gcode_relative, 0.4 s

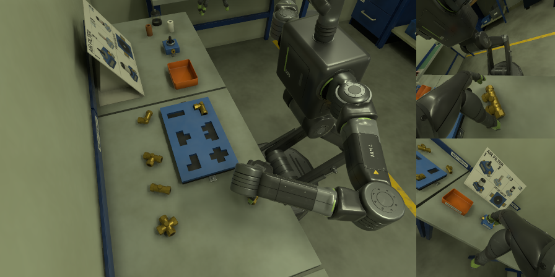R 254 -459 225, 0 0 -100, 100 0 0, 96, tips 15 -12 123, 21 106 124, 4 106 125, -13 107 122, -28 104 102. L 345 322 53, 0 0 -100, 75 66 0, 96, tips 15 12 123, 24 -106 124, 7 -106 126, -10 -40 66, -21 -39 60. Camera 610 658 835, -17 -58 -80, -96 28 -1

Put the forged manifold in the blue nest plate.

T2 G91 G1 X-0.4 Y0.8 Z-21.0
